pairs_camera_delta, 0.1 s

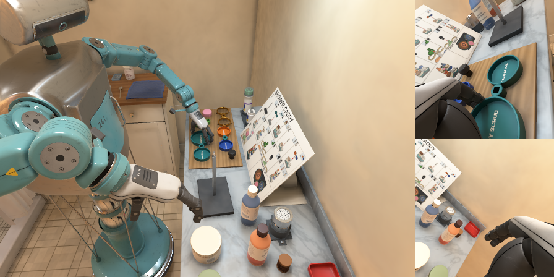R -80 144 459, 3 76 65, 100 -6 2, 96, tips 15 -12 123, 21 106 124, 4 106 125. L -34 -6 1183, 2 76 65, -75 -42 52, 95, tips 15 9 124, 21 -102 126, 4 -100 126. Base. Camera 787, -3 -76 -65

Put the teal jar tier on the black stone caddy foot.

R: position x=+0 y=+0 z=+0 rotation rx=+0.0 ry=-0.1 rz=+0.1 | L: position x=+0 y=-4 z=-3 rotation rx=-0.1 ry=+0.1 rz=-0.1 grip=-15 thumb thumb_x=+2 thumb_y=-44 thumb_z=+1 index index_x=-1 index_y=+24 index_z=+4 middle middle_x=+0 middle_y=+15 middle_z=+0 | base forward=+0 left=+0 turn_left=+0.0
